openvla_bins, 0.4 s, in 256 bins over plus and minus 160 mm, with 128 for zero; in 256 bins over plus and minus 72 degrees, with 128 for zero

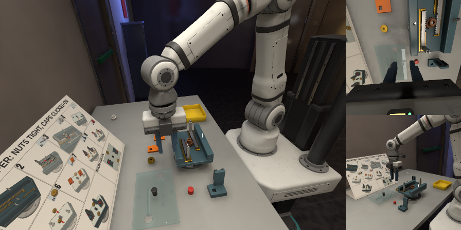R -16 97 482, 7 86 50, 99 -12 8, 31. Base. Camera 474, -6 -86 -51

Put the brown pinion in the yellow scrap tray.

167 95 174 128 128 128 71 128 128 128
